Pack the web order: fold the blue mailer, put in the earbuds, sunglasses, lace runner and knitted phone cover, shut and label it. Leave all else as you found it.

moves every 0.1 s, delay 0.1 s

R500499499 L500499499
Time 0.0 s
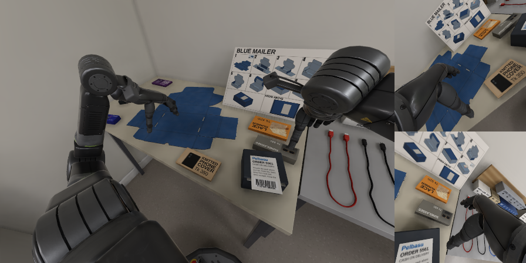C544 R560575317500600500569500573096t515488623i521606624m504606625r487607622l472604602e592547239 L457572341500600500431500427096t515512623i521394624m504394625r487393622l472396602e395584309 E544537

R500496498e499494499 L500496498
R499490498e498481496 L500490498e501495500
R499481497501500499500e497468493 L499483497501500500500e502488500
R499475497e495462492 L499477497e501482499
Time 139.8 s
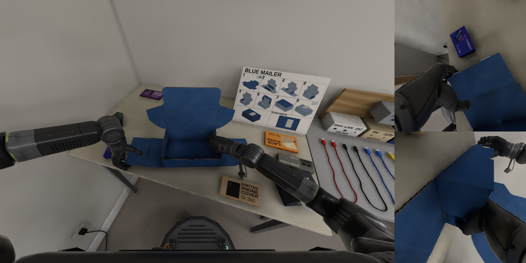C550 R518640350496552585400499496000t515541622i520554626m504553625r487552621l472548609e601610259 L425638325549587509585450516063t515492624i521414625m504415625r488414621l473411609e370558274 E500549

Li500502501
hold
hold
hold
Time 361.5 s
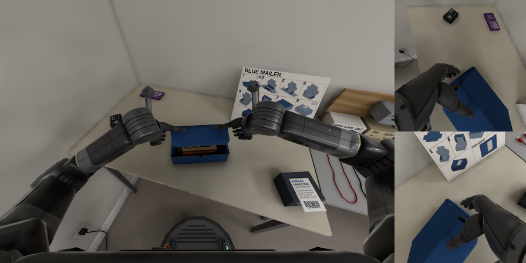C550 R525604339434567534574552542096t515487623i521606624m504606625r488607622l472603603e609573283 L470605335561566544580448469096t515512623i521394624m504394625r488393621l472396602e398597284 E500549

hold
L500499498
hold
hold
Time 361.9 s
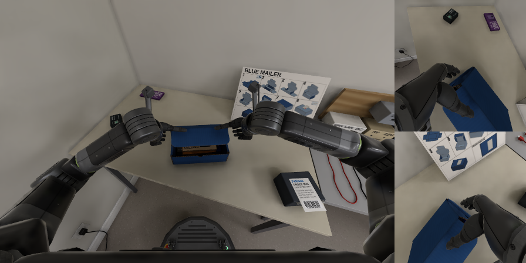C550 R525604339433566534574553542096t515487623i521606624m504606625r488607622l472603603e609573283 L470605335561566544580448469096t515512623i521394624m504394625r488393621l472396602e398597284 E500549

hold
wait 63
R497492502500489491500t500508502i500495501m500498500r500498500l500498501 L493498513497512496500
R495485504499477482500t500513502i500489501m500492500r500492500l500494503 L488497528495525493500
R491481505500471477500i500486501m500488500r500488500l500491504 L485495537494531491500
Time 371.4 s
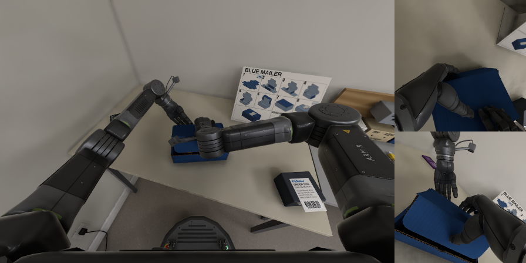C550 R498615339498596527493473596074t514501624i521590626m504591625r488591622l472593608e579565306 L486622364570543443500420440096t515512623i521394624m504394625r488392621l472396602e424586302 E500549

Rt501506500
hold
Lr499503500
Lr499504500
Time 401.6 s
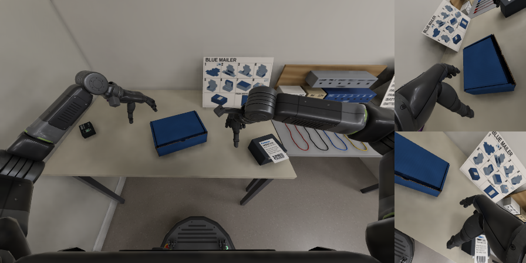C550 R531608334501599484493516598096t515489623i524605624m506606626r489540571l478537568e607555290 L434606361500600501425501433096t515512623i521394624m504394625r487393622l472396602e381579280 E500549

hold
Rr500500498
R501499499t500503501i500496502m500499500l501500499
R514501491501494501500t500508501i500490501m500494499
R533505480503486501500t500513501i500489501m500488500
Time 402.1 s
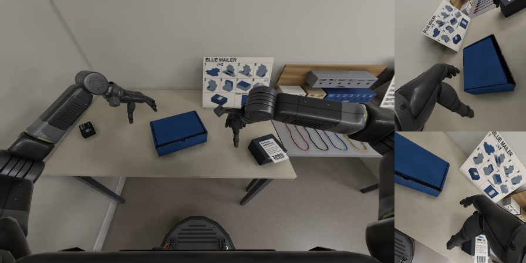C550 R531608334501599484493516598096t515488623i524605624m506606626r490540566l478539560e607555290 L434606361500600501425501433096t515512623i521394624m504394625r487393622l472396602e381579280 E500549

R546507471505480502500t500512500i500489500m500488500
R549508468505479502500t500511500i500490500m500488500
R549508469504479502500t500512500i500489500m500488500
R548508471504479502500t500515500i500489500m500488500
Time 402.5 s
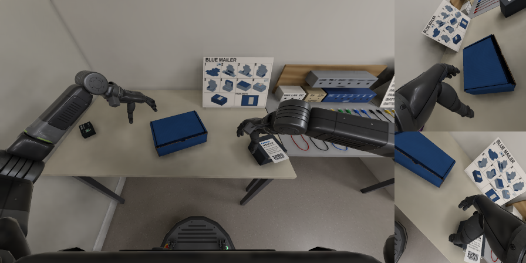C550 R546611325502599490469510595073t515503624i524590626m506592625r490540566l479539560e623556269 L434606361500600501425501433096t515512623i521394624m504394625r487393622l472396602e380579280 E500549

R547509472507480503500t500513500i500490500m500488500
R548510472510483505500t500509500i500490500m500488500
R546513475516490507500t500504499i500497499m500497499l500500499
R540516481522498510500t500498500i500498500m500499500e499486432
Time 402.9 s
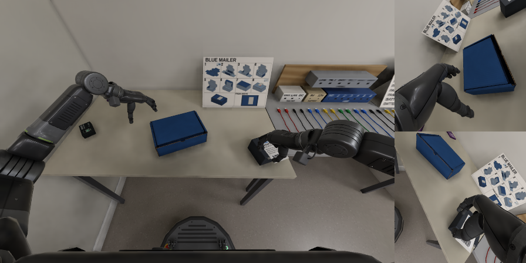C550 R566615314499600500444499583043t515519624i524577626m506577625r490540566l479539560e632552237 L434606361500600501425501433096t515512623i521394624m504394625r487393622l472396602e381579280 E500549

R533517486525505512500t500501500i500498500m500498500e495487447
R526515492525509513500t501510498i499493499m500493499r500500499l500500499e496488470
R522515494523510513500t500502500i500498500m500498500r500500501l500500501
R521516497524512513500t500507499i500496499m500497499r500500499l501500500
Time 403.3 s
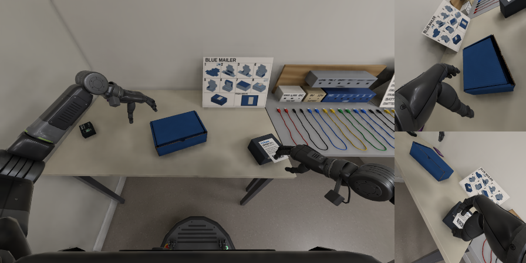C550 R579621309484593532450464579036t515522624i523572625m506573625r490540566l479539559e631547216 L434606361500600501425501433096t515512623i521394624m504394625r487393622l472396602e380579281 E500549

R518517496524511514500t499496501i501502501m500502501r500500501l500500501
R518516497524512514500
R513512497518509510500
R506505499510504505500
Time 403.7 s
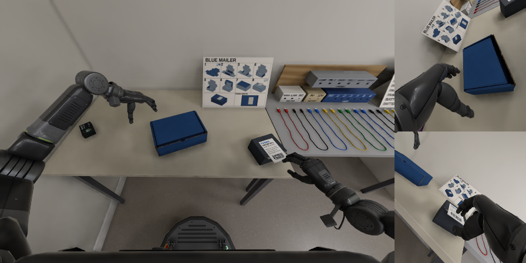C550 R588628308476574563473432568034t515523624i524572626m506572625r490540566l478539560e632549221 L434606361500600501425501433096t515512623i521394624m504394625r487393622l472396602e381579281 E500549

R500500501503501501500
hold
hold
hold
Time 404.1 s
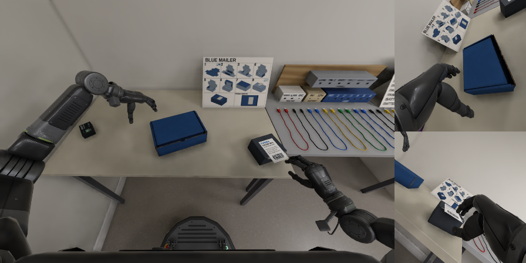C550 R589629308476567570478426563036t515521624i524573626m506573625r490540566l478539560e632551226 L434606361500600501425501433096t515512623i521394624m504394625r487393622l472396602e380579280 E500549

hold
R498499502
hold
hold
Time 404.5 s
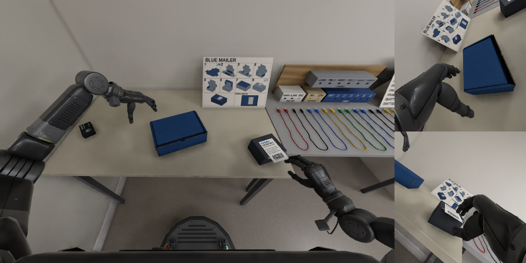C550 R589629309476567570478426563036t515521624i524573626m506573625r490540566l478539560e632551226 L434606361500600501425501433096t515512623i521394624m504394625r487393622l472396602e380579281 E500549

hold
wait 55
R496502510
R493506519
R492506523
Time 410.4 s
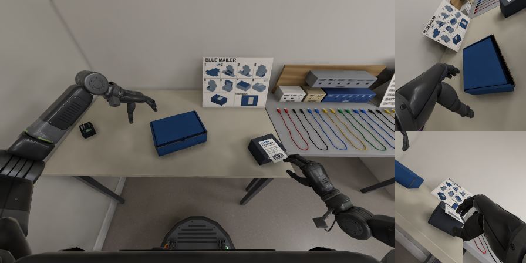C550 R588630311476567570478426563036t515521624i524573626m506573625r490540566l478539560e632552227 L434606361500600501425501433096t515512623i521394624m504394625r487393622l472396602e381579281 E500549

R494505521
R494502517
R495501514
R497499508
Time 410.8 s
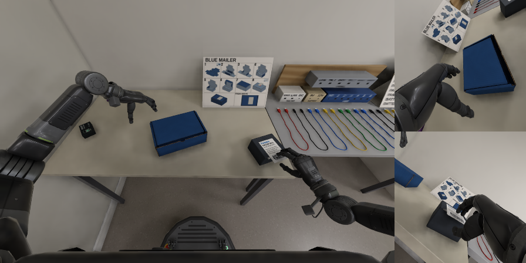C550 R585632319476567570478426563036t515521624i524573626m506573625r490540566l478539560e632556234 L434606361500600501425501433096t515512623i521394624m504394625r487393622l472396602e380579280 E500549

hold
hold
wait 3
R500500499
hold
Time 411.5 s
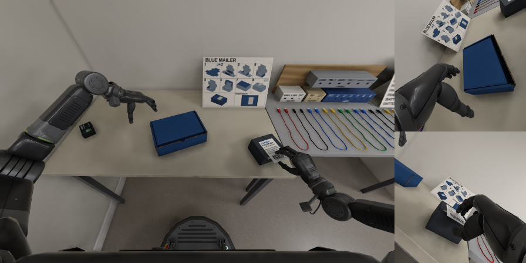C550 R585632320476567570478426563036t515521624i524573626m506573625r490540566l478539560e632557236 L434606361500600501425501433096t515512623i521394624m504394625r487393622l472396602e381579280 E500549

hold
R499499499
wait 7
Rt500505500i500494500m500495500
Ri500493500
Rt500505500i500493500m500495500
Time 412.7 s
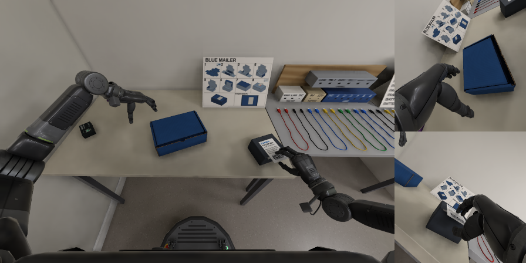C550 R585632320476567570478426563035t515522624i524571626m506572626r490540566l478539560e632556236 L434606361500600501425501433096t515512623i521394624m504394625r487393622l472396602e381579280 E500549

Rt500504500i500493499m500495499
Rt500504500i500493500m500495500
Rt500504500i500494500m500495500
Rt500504500i500495500m500496500
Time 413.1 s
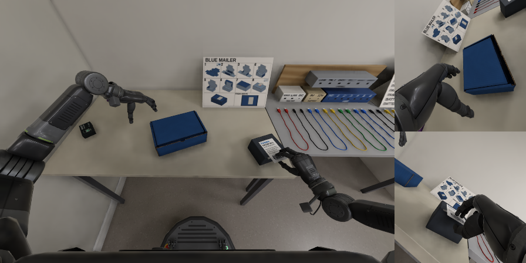C550 R585632320476567570478426563020t515528624i524562625m506565625r490540566l478539560e632556236 L434606361500600501425501433096t515512623i521394624m504394625r487393622l472396602e381579280 E500549

Rt500504500i500493500m500495500
Rt500504500i499498499m500495500
Rt500504500i499499499m500495500
Rt500504500m500495500
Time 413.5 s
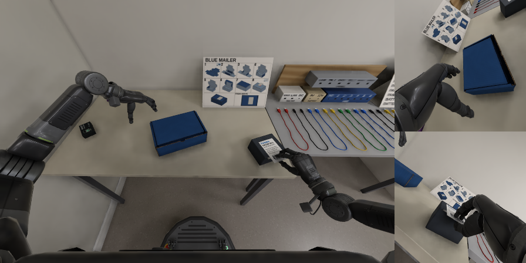C550 R585632320476567570478426563010t515533624i524557626m506559625r490540566l478539560e632556236 L434606361500600501425501433096t515512623i521394624m504394625r487393622l472396602e381579280 E500549

Rt500505500m500499500
Rt500503499i500498500m500498499r500500499l501500499
Rt501507497i499496499m500496497r500500498l501500498
Rt501507497m500495497r500500497l501500497
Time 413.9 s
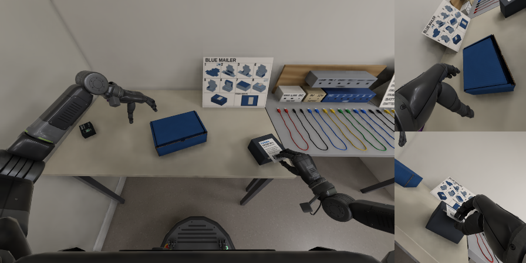C550 R585632320476567571478426563007t515536625i524557625m506559626r490540566l478539560e632556236 L434606361500600501425501433096t515512623i521394624m504394625r487393622l472396602e381579281 E500549

Rt501509497i499494498m500493497r500500497
Rt501509498m499492498r500500497l501500497
Ri499493498m499492497r500500497
Rr500500497l500500498
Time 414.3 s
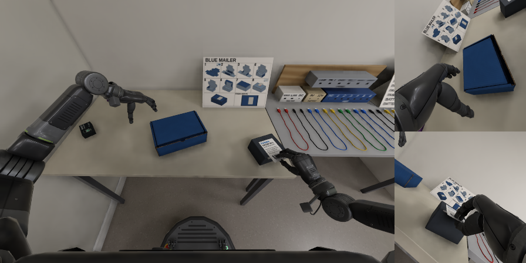C550 R585631320476566571478425563004t515538623i524556625m507558626r490540563l479539557e632556236 L434606361500600501425501433096t515512623i521394624m504394625r487393622l472396602e381579281 E500549

Rr500500497l500500498
Rl500500498
Rr500501497l500501498
Rl500501498
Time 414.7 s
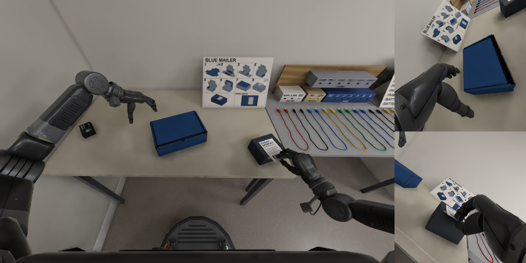C550 R585631320476566571479425563003t515539624i523555625m506557626r490540559l479539554e632556236 L434606361500600501425501433096t515512623i521394624m504394625r487393622l472396602e381579281 E500549

hold
hold
Rr500501499l500501499
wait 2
Rr499502499e499502499
hold
Re499501500
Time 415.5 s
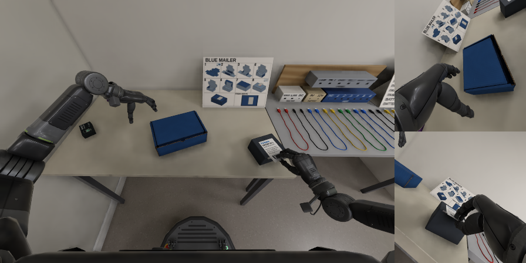C550 R585631320476566571479425563003t515539624i523555625m506557626r490542556l478541551e632556236 L434606361500600501425501433096t515512623i521394624m504394625r487393622l472396602e381579281 E500549

Re499501500
Re499501500
Re499501500
Re499501500
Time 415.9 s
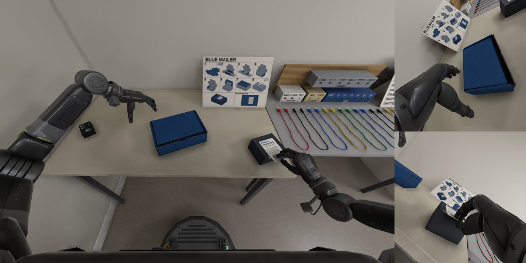C550 R585631320476566571479425563003t515539624i523555625m506557625r490543556l478541551e632556235 L434605361500600501425501433096t515512623i521394624m504394625r487393622l472396602e381579281 E500549

Re499501500
Re499501500
Re499501500
Re499502499
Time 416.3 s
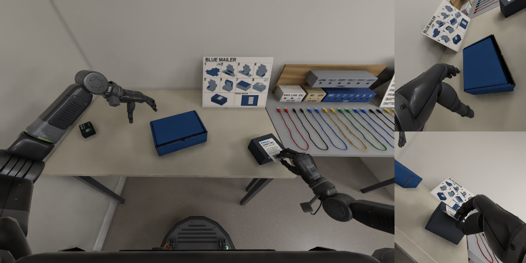C550 R585631320476566571479425563002t515539624i523555625m506557625r490543556l478541551e632557235 L434605361500600501425501433096t515512623i521394624m504394625r487393622l472396602e381579281 E500549

Re499502499
Re499501499
Re499501500
Re499507490 Le500499500
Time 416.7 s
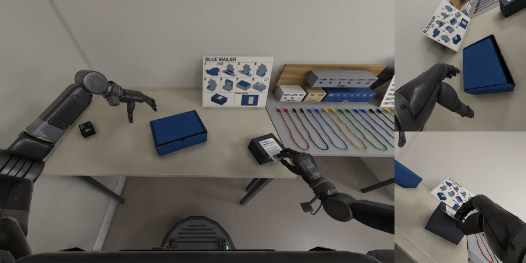C550 R585631320476566571479425563002t515539624i523555625m506557625r490543556l478541551e632557234 L434605361500600501425501433096t515512623i521394624m504394625r487393622l472396602e381579281 E500549

hold
R500503500e500510486
Re500509485
Re499512483
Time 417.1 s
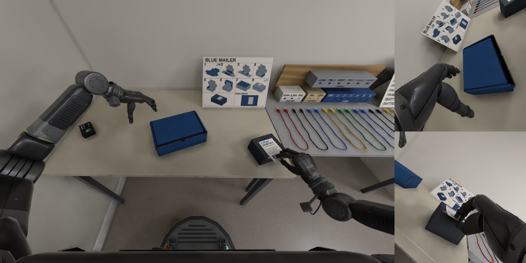C550 R585631321476566571478425562002t515539624i523555625m506556625r490543556l478541551e632558234 L434606361500600501425501433096t515512623i521394624m504394625r487393622l472396602e380579281 E500549

Re499512480
Ri499494498m500495499e498514478
Re496519474
Re495520472
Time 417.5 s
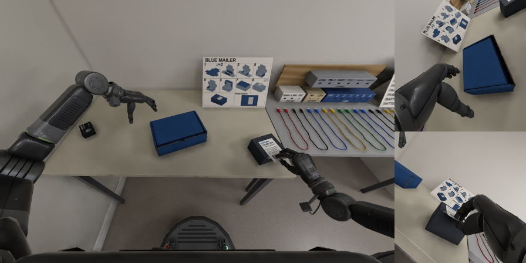C550 R585631321476566571479425562002t515538624i523554625m506556625r490543556l478541551e632561229 L434606361500600501425501433096t515512623i521394624m504394625r487393622l472396602e380579281 E500549

Re492525470
Re491524474
hold
hold
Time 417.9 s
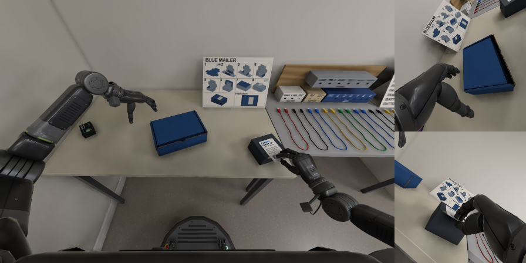C550 R585631321476566571479425562002t515538624i523554625m506556625r490543556l478541551e629570218 L434606361500600501425501433096t515512623i521394624m504394625r487393622l472396602e381579281 E500549

hold
hold
hold
R502501496
R503498492
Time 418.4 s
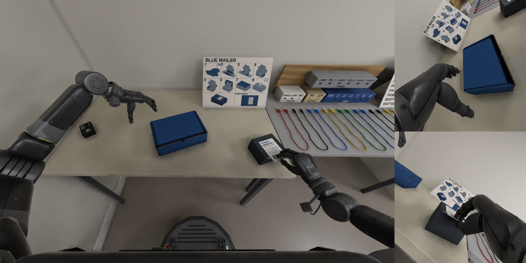C550 R585631320476566571479425562002t515539624i523555625m506556626r490543556l478541551e629571216 L434606361500600501425501433096t515512623i521394624m504394625r487393622l472396602e381579281 E500549

R504496488t500504498i498492496m500494497e500491491
R504492486e499491485
R503484488e496495479
R502475492t500507498i500496499m500499500e494495473
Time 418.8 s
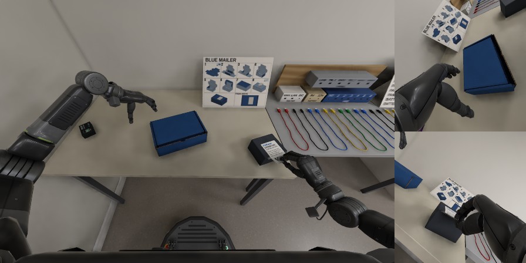C550 R587629316476567570478426563000t515539623i522551623m506553624r490543556l478541551e629568213 L434606361500600501425501433096t515512623i521394624m504394625r487393622l472396602e381579280 E500549

R501469495e490501468
R500467496e486507465
R501465496m500497499e484510467
R501467496i499496499e486507473
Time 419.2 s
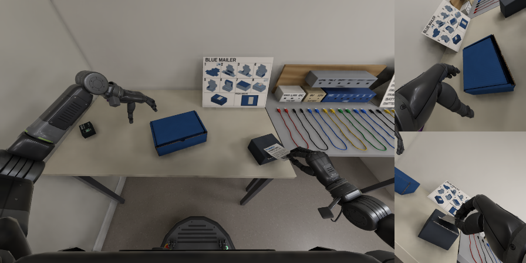C550 R587616314476567570478426563000t515540623i523551624m506554625r490543556l478541551e625568201 L434606361500600501425501433096t515512623i521394624m504394625r487393622l472396602e381579281 E500549

R501479498e491506485
Rt500507498m499497499
hold
hold
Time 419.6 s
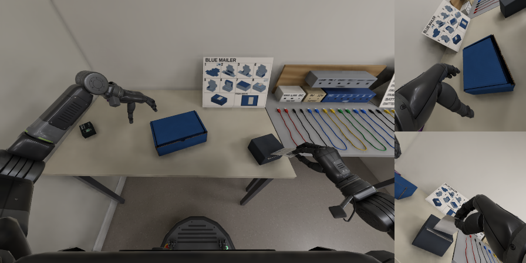C550 R588609313476567570478426563000t515540624i523550624m506553625r490543556l478541551e621570194 L434606361500600501425501433096t515512623i521394624m504394625r487393622l472396602e381579281 E500549

hold
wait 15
Rt499508497
hold
hold
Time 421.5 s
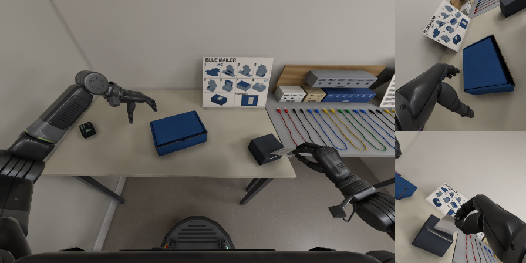C550 R588609313476567570478426563000t515540624i523551624m506553625r490543556l478541551e621570194 L434606361500600501425501433096t515512623i521394624m504394625r487393622l472396602e381579281 E500549

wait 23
Rt501508497i499496498
hold
hold
hold
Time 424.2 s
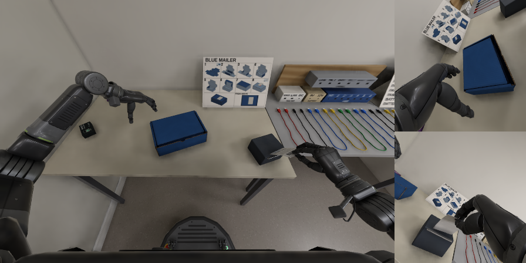C550 R588609313476567570478426563000t514540623i523550624m506553625r490543556l478541551e621570194 L434606361500600501425501433096t515512623i521394624m504394625r487393622l472396602e381579281 E500549

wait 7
R498498500 Lt500498501i500502501
R490489502 Lt500488502i500511502m500506500r500506500l500504502
R479481506 Lt500483501i500516501m500512500r500512500l500508504
R467482513 Li500513500m500512500
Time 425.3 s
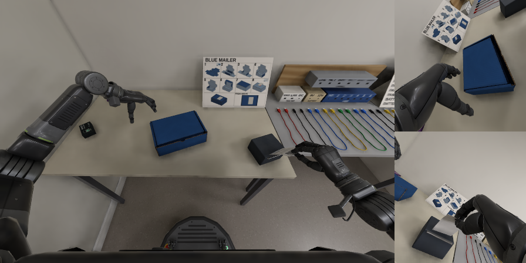C550 R585607314476567570478426563000t514540623i523551624m506553625r490543556l478541551e621571193 L434606361500600501425501433091t515505625i521402626m504397625r487397622l472398604e380579281 E500549

R458490519 Lt500490500i500510500m500512500r500511500
R453495523501499500500 Lt500490500i500511500m500512500r500511500l501506503
R451498525501499501500 Lt500486500i500512500m500512500r500511500l501510503
R451499526501499501500 Lt500488500i500511500m500512500r500511500l500515502
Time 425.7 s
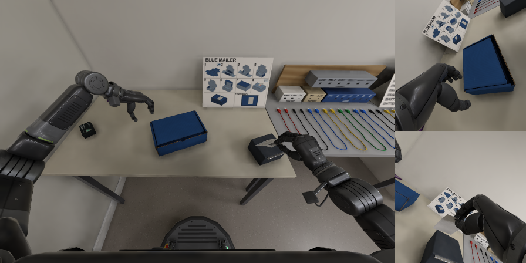C550 R568603322476566571478425563000t514540623i523551624m506553625r490543556l478541551e615590199 L434606361500600501425501433059t515490625i521418626m504414625r487412622l472406608e381579281 E500549

R450499526 Lt500490500i500512500m500512500r500512500l500515501
R450499525501499500500 Lt500491500i500512500m500512500r500512500l500512500
R450499525 Lt500491500i500512500m500512500r500513500l500512500
R451499525501499500500 Lt500491500i500506500m500511500r500512500l500512500
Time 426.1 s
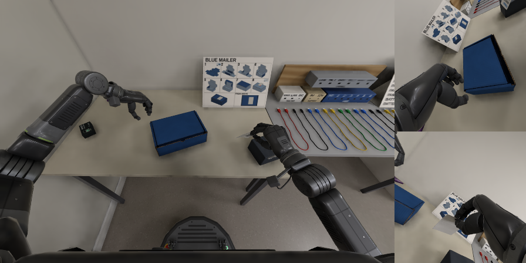C550 R548603332475565571478424562000t514540623i523550624m506553625r490543556l478541551e601614215 L434606361500600501425501433031t515476625i521432626m504429625r487427622l473425609e381579281 E500549

R451499525501499501500 Lt500497500i500504500m500505500r500506500l500505500
R451499525501499501500 Lt500496500m500504500r500504499l500504500
R450500525 L501500500t500497499i500503499m500501499
R451499525501499500500 L505503502t500499500i500500499m500501500
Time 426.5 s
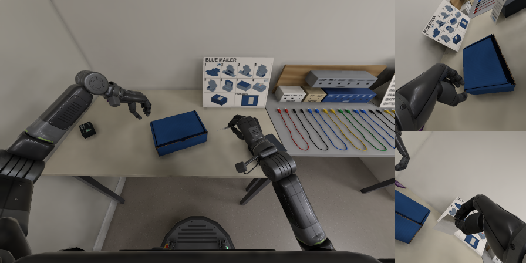C550 R528603342474564572478423560000t514540623i523550624m506553625r490543556l478541551e582627231 L434606361500600501425501433018t515470625i521438626m504437626r487436622l472434609e381579280 E500549

R452499524e459507531 L510507503t500499500i500499500r500501500
R453499524501499501500e471501533 L513509504
R453499524501499501500e479497536 L514508505
R453499524501499501500e483494538 L513508505
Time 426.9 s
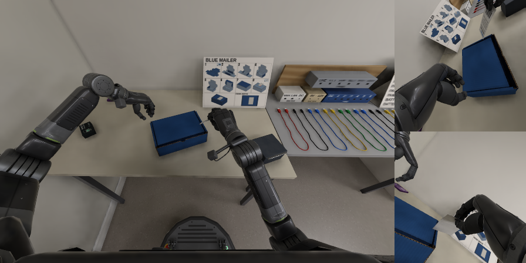C550 R508603353473564572477423559000t514540623i523550624m506553625r490543556l478541551e565630245 L438609362500600501425501433016t515469624i521437625m504437626r487437621l472435609e383580282 E500549

R453498524e483491538 L513508504
R453498523501499501500e482488538 L513509504
R453498523e476488534 L513509504
R453499524501499500500e466489527 L513508504
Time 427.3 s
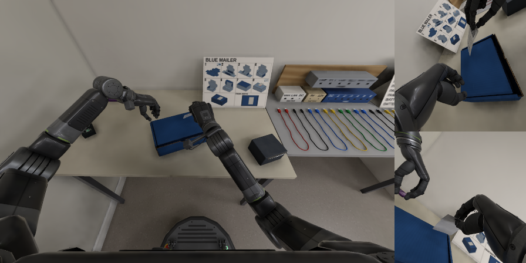C550 R488602363472563573477422558000t514540623i523550624m506553625r490543556l478541551e557627260 L443613364500600501425501433016t515468624i521437625m504437626r487437621l472435609e386582284 E500549

R456499522501499500500e464488522 L512507503
R473499513e479491514 L508504502
R490498504 L504501500
hold
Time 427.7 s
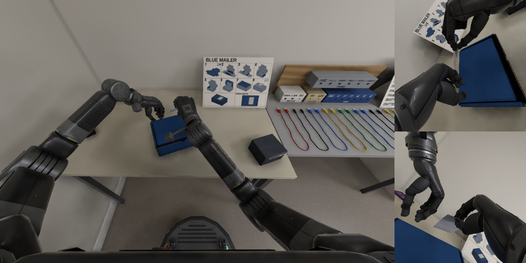C550 R473602370471562573476422557000t514540623i523550624m506553625r490543556l478541551e545622270 L447616366500600501425501433016t515468624i521437625m504437626r487437621l472435609e390584286 E500549

hold
hold
hold
hold
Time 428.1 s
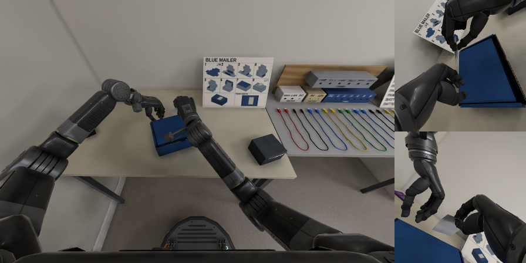C550 R473602370471562573477422557000t514540623i523550624m506553625r490543556l478541551e545622270 L447616366500600501425501433016t515468624i521437625m504437626r487437621l472435609e390584286 E500549

R503499499 L501498500
hold
hold
R501499499
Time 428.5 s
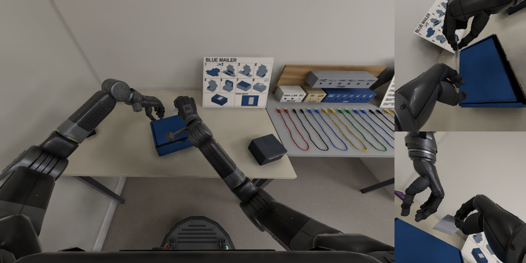C550 R474602370471562573477422557000t514540623i523550624m506553625r490543556l478541551e545622270 L447616366500600501425501433016t515468624i521437625m504437626r487437621l472435609e390584286 E500549

hold
hold
R502508494501499501500
R504518490503498501500
R506523487503497501500
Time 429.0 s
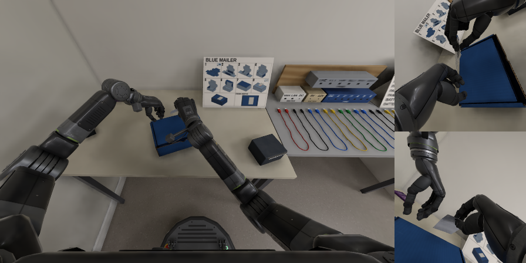C550 R474605369470561573477421557000t514540623i523550624m506553625r490543556l478541551e545623269 L447616366500600501425501433016t515468624i521437625m504437626r487437621l472435609e390584286 E500549

R506521487503497502500
R506519486503498502500
R506518485504499502500
R506516485504500502500
